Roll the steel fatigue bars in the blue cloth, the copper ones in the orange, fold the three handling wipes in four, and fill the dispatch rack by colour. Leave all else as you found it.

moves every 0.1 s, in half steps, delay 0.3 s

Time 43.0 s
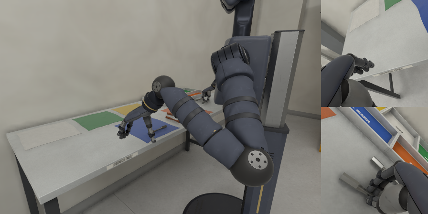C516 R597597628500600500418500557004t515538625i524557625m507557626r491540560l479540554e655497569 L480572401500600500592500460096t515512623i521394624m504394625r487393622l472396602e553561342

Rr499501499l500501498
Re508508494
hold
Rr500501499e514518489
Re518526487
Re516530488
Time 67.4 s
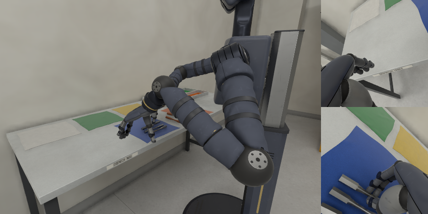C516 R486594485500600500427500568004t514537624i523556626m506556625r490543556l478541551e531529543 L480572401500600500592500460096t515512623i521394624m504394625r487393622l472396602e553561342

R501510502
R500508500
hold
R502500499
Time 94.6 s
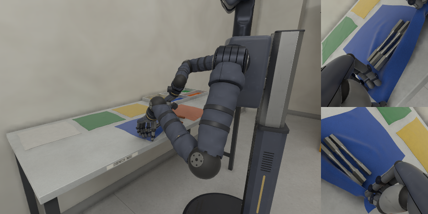C516 R510587495518598490414520546000t514544623i524547625m503548626r490543556l478542551e545520565 L485597455498600503553504415029t515485624i521443626m504440625r487443622l472438609e532575365

Li500505499m500505500r500506499l500505500
Lm500505500l500505500
Lm500505500l500505500
Lm500505500l501505500
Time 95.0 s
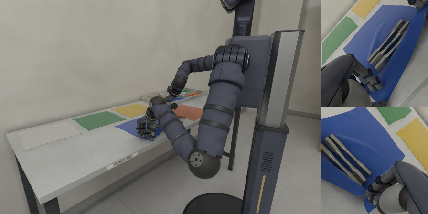C516 R510587495518598490414520546000t514544623i524547625m503548626r490543556l478542551e545520565 L485597455498600503553504415022t515485624i521451625m504446625r487450622l472444609e532575365

Lt500487499i499502499m500501499
Lt501481498i499505498m500502498
Lt501476496i499507497m500502498
Lm500503499
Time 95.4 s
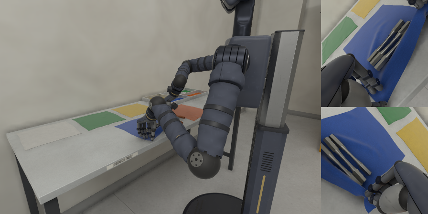C516 R510587495518598490414520546000t514544623i524547625m503548626r490543556l478542551e545520565 L485597455498600503553504415017t515485625i521454624m504452626r487453621l472450609e532575365

Lt501489498m500504500
hold
Lt501492498
Lt501491498m501502499
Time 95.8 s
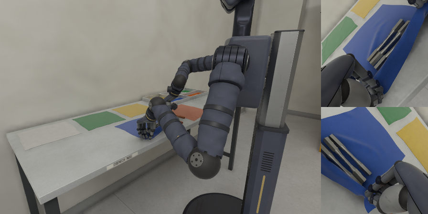C516 R510587495518598490414521546000t514544623i524547625m503548626r490543556l478542551e545520565 L485598455498600503553504415000t515467622i521458623m504454624r487453621l473451609e532575365

L500500500499500498500
L500496500
L498492501499500498500
L498488501499500498500t501491497
L500486503497500500500
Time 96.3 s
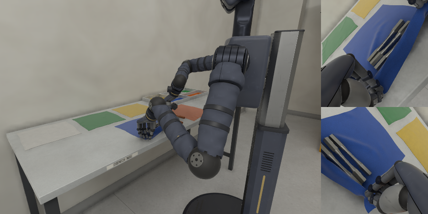C516 R510587495518598490414521546000t514544623i524547625m503548626r490543556l478542551e545520565 L485597455498600503553504415000t515465623i521457623m505456624r487453621l473451609e532575365

L498484501496500498500
L498486501
L498488501499500498500i499505498
L500492500
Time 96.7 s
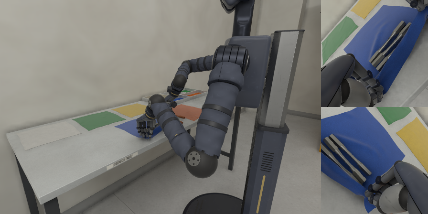C516 R510587495518598490414521546000t514544623i524547625m503548626r490543556l478542551e545520565 L484595455499600502553502415000t515465623i521456623m505456624r487453621l473451609e530575366

L500496500
Li500501499m499497500r500496500l500497500
Ll500496500
hold
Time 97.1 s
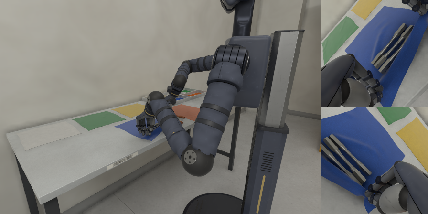C516 R510587495518598490414521546000t514544623i524547625m503548626r490543556l478542551e545520565 L484593455500600500553500415000t515465623i521456623m505456624r487453621l473451609e528574367

R500500503498500497500 L503498498t502495498i500498500m500496500r500496501l499495501
R495500506496500491500 L505492494501500502500t501505501i501486503m500487502r500490501l496487502
R492498509492500486500 L508488487505500504500t501517501i501470503m500476502r500480501l499476501
R488498511491500484500 L509486486506500505500t500521502i502468502m500475502r500477500l501477499
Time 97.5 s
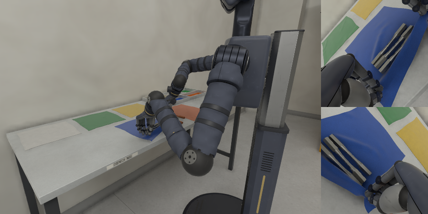C516 R510587495518598490414521546000t514544623i524547625m503548626r490543556l478542551e545520565 L484593455500600500553500415000t514464623i521456623m504454624r487450621l473448609e527574367

R488498511491500484500 L512488486505500504500i500477499m500483500r501484500l502484498
R488498511490500483500 L510490487504500502500i499489498m500489499r500489499l502492498e518498484
R487500512490500483500 L510496490504500502500i499496499
R487502512491500482500 L510498493m500496500
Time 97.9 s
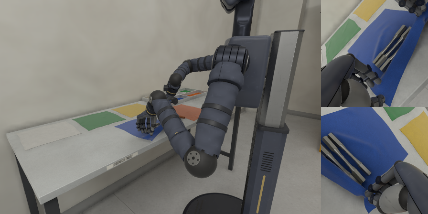C516 R508587496527595485416531545000t514544623i524547625m503548626r490543556l478542551e547520567 L486590453497600503553504415031t515478624i522432627m504432626r487431622l471426611e530573364

R487504512491500482500 L510500493503500500500l500499500
R486506511490500483500 L511500494
R488506511491500484500 L512500496
R490504510492500486500 L510500497
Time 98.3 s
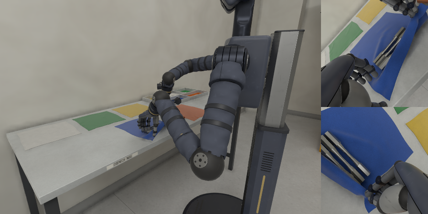C516 R506587499539589479421545542000t514544623i524547625m503548626r490543556l478542551e548520568 L488589451496600506553507415050t515486625i521421625m504421625r487421621l473418609e533573361

R492502506494500489500 L506500498501500502500
hold
hold
hold
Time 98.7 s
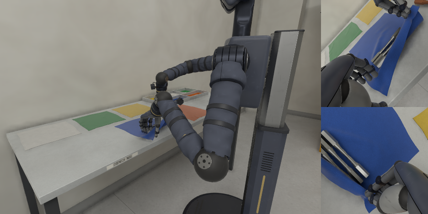C516 R504587501550582473427557539000t514544623i524547625m503548626r490543556l478542551e548521567 L490589450496600507553508416050t515486625i521421625m504421625r487420621l473418609e536572359

hold
hold
hold
R501500502
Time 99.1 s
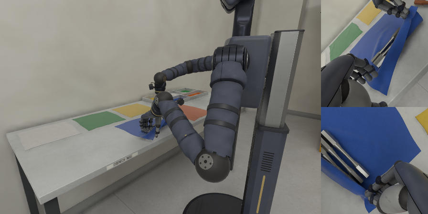C516 R503587501552581472429559538000t514544623i524547625m503548626r490543556l478542551e548521567 L490589450495600508553509416050t515486625i521421625m504421625r487420621l473418609e536572358

hold
hold
hold
hold
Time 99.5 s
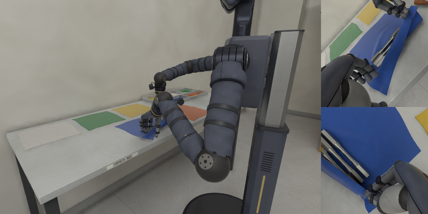C516 R503587501552581472429559538000t514544623i524547625m503548626r490543556l478542551e548521567 L490589450495600508553509416050t515486625i521421625m504421625r487420621l473418609e536572358

hold
hold
hold
hold
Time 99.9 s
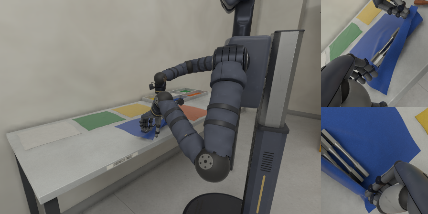C516 R503587501552581472429559538000t514544623i524547625m503548626r490543556l478542551e548521567 L490589450495600508553509416050t515486625i521421625m504421625r487420621l473418609e536572358

hold
hold
hold
hold
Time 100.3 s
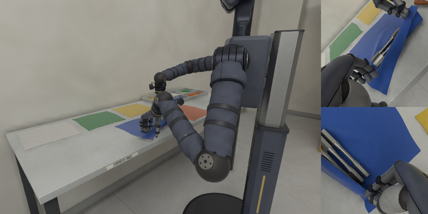C516 R503588501552581472429559538000t514544623i524547625m503548626r490543556l478542551e548521567 L490589450495600508553509416050t515486625i521421625m504421625r487420621l473418609e536572358

hold
hold
hold
hold
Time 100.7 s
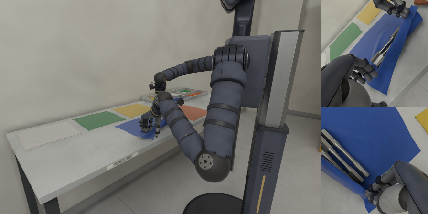C516 R503588501552581472429559538000t514544623i524547625m503548626r490543556l478542551e548521567 L490589450495600508553509416050t515486625i521421625m504421625r487420621l473418609e536572358

hold
hold
L490500510499494498500
L479500518496486498500
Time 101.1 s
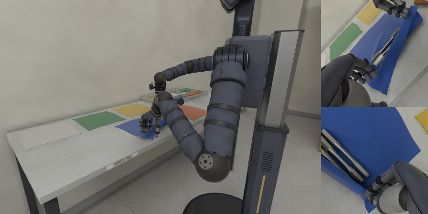C516 R503588501552581472429559538000t514544623i524547625m503548626r490543556l478542551e548521567 L490589450495600508553509416050t515486625i521421625m504421625r487420621l473418609e536572358

R500502503 L471502524495482496500
L469504525495480496500
L472504523496482498500
L479504518497486500500
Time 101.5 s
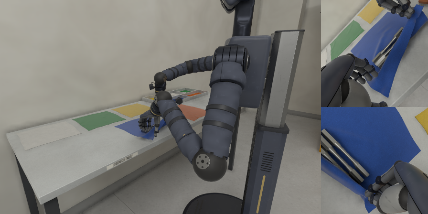C516 R503587501552581472429559538000t514544623i524547625m503548626r490543556l478542551e548521567 L488589452496600506557507418050t515486625i521421625m504421625r487420621l473418609e534574362

L486508511499490498500
L492514506
L498518504500498500500
L498520501
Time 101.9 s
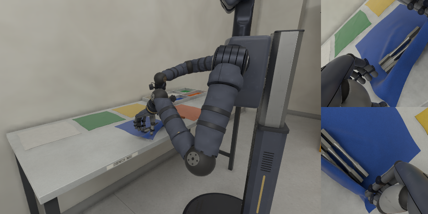C516 R503588501552581472429559538000t514544623i524547625m503548626r490543556l478542551e548521567 L482590457497600503567504426050t515486625i521421625m504421625r487420621l473418609e530578372

L500518500
L500514500
L500512500
L500510500
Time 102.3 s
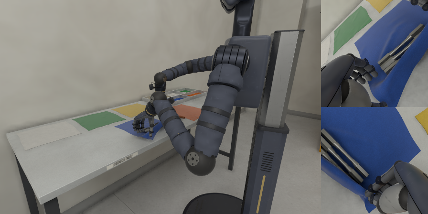C516 R503588501552581472429559538000t514544623i524547625m503548626r490543556l478542551e548521567 L481594458498600502569503428050t515486625i521421625m504421625r487420621l473418609e531579373

L500508500
L500508500
hold
hold
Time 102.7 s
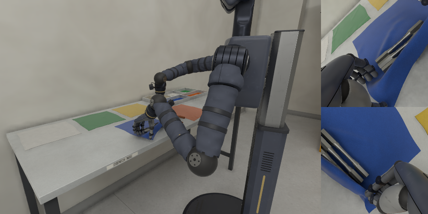C516 R503588501552581472429559538000t514544623i524547625m503548626r490543556l478542551e548521567 L481597458498600502569503428050t515486625i521421625m504421625r487420621l473418609e533579373

Lt501496500i500503500m500503500r500503500l500505500
Lt501494500i500505500m500505500r500505500l500506500
Li500505500m500505500l500506500
L498506501500500500500i500505500m500505500r500505500l500506500
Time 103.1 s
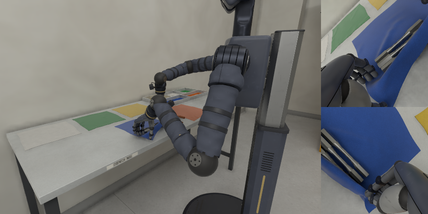C516 R504588501552581472429559538000t514544623i524547625m503548626r490543556l478542551e548521567 L481597458498600502569503428051t514486625i521421625m504421625r487420621l473418609e533579373

Lt500495500i500505500m500505500r500505500l500506500
Li500505500m500505500r500505500l500505500
L498504501t500495500i500505500m500505500r500505500l500505500
L497504502t500495500i500505500m500505500r500505500l500505500
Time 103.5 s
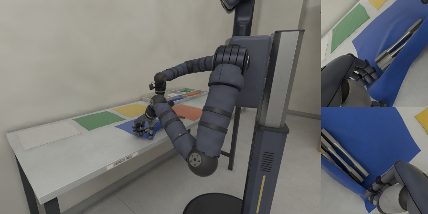C516 R504588501552581472429559538000t514544623i524547625m503548626r490543556l478542551e548521567 L481597458498600502569503428041t515482625i521426625m504426625r487426621l472425609e533579373

L497504502t500495500i500505500m500505500r500505500l500505500
L497504502t500495500i500505500m500505500r500505500l500505500
Lt500494500i500505500m500505500r500505500l500505500
L498504501t500494500i500505500m500505500r500505500l500505500
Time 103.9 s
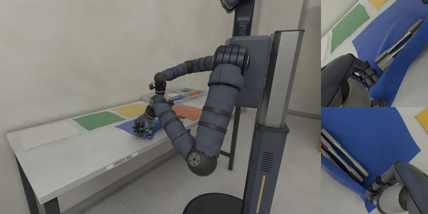C516 R504588501552581472429559538000t514544623i524547625m503548626r490543556l478542551e548521567 L481597458498600502569503428031t515478625i521433625m504432625r487432621l472432609e532579373

L500504503t500494500i500506500m500505500r500505500l500505500
Lt500495500i500506500m500505500r500505500l500505500
L498504501t501495500i500506500m500505500r500505500l500505500
Lt501495500i500506500m500505500r500505500l500505500
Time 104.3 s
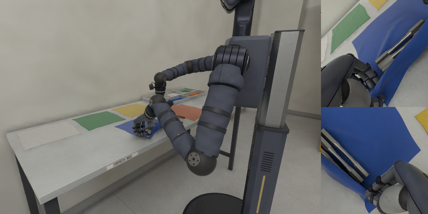C516 R504588501552581472429559538000t514544623i524547625m503548626r490543556l478542551e548521567 L480597458498600502569503428019t515472625i521439626m504438625r487438621l472438609e532579374

Lt501495500i500507500m500506500r500505500l501505500
Lt500495500i500507499m500506500r500505500l501505500
Lt500494500i500507498m500506500r500505500l500505500
Lt500494500m500506500r500505500l500504500
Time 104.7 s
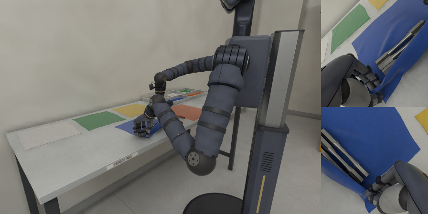C516 R503588501552581472429559538000t514544623i524547625m503548626r490543556l478542551e548521567 L480597459498600502569503428006t515466625i521445626m504445626r487444622l472444609e532579374

Lt500495499i499502499m500503499r500504500
Lt501489497i499507498m501504498
Lt501482494i498510496m501505497
Lt502478492i498513495m501507497
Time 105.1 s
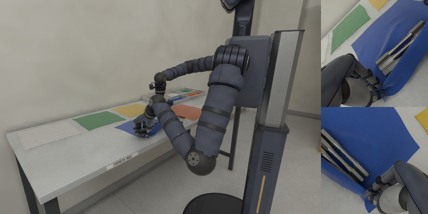C516 R504588501552581472429559538000t514544623i524547625m503548626r490543556l478542551e548521567 L480597459498600502569503428000t515464626i522450626m504450627r487451622l472450609e532579374

hold
hold
Lm500507496
hold
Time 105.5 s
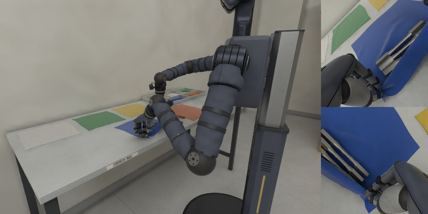C516 R503588501552581472429559538000t514544623i524547625m504548626r490543556l478542551e548521567 L480597459498600502569503428000t515463625i520450626m504450626r487453622l472451609e532579374

hold
hold
hold
L499502498499502498500
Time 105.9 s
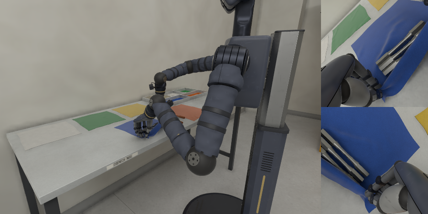C516 R503588501552581472429559538000t514544623i524547625m503548626r490543556l478542551e548521567 L480597459498600502569503428000t514463625i519450625m503451626r487453622l472451609e532579374

L497498500496504498500
L498494501495506496500
L497488502496506495500
L497486502495506496500
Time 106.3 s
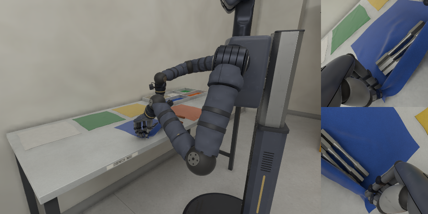C516 R504588501552581472429559538000t514544623i524547625m503548626r490543556l478542551e548521567 L480597459498600502569503427000t514463625i519450625m503451626r487453622l472451609e531579374

L497484502495508496500
L497486502495508496500
L496486501496508495500
L497488502498506497500
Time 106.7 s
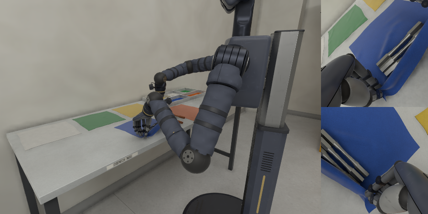C516 R503588501552581472429559538000t514544623i524547625m504548626r490543556l478542551e548521567 L479595459501600498566498424000t513463625i519450625m503452626r487453622l472451609e527578376

L497490502496504498500
hold
L500498500500502500500
hold
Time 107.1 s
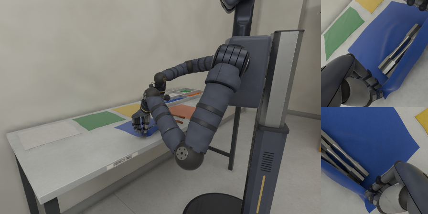C516 R503588501552581472429559538000t514544623i524547625m503548626r490543556l478542551e548521567 L479592460504600495561494421000t513463625i519450625m503452626r487453622l472451609e523577377

hold
hold
hold
hold
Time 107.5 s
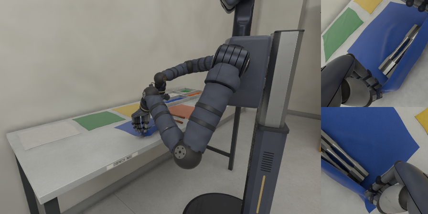C516 R503588501552581472429559538000t514544623i524547625m504548626r490543556l478542551e548521567 L478592460504600494560493420000t513463625i519450625m503452626r487453622l472451609e522576378

R500498500502498503500 L497496502499502498500
R500498500503496508500e498488501 L494494505499506498500
R500500500506496511500 L490492507499508498500
R502500499507496512500 L490490507496508498500
R501500502507496512500 L489490508496508498500
